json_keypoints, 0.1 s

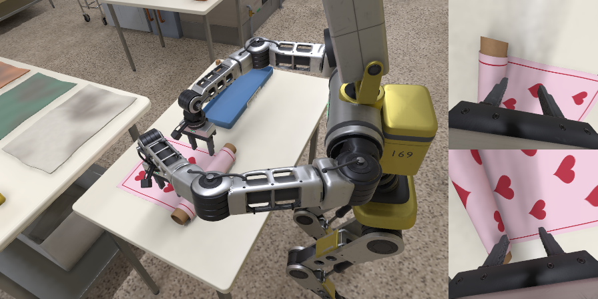R 510 -28 877, 0 0 -100, 96 -27 0, 62. L 561 156 877, 0 0 -100, 96 -27 0, 62. Base. Camera 137 688 1668, 27 -65 -71, -96 -25 -13
{"right": {"points": [510.2, -28.1, 996.7, 470.1, -17.2, 876.8, 549.5, -39.2, 876.5]}, "left": {"points": [560.7, 156.0, 997.3, 600.1, 144.8, 877.3, 521.1, 166.8, 877.3]}, "base": [0.0, 0.0, 0.000]}

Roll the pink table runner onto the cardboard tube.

{"right": {"points": [507.8, -27.3, 1003.7, 467.8, -16.5, 883.8, 547.1, -38.5, 883.6]}, "left": {"points": [558.2, 156.7, 1003.3, 597.7, 145.6, 883.3, 518.7, 167.5, 883.3]}, "base": [0.1, 0.0, 0.000]}
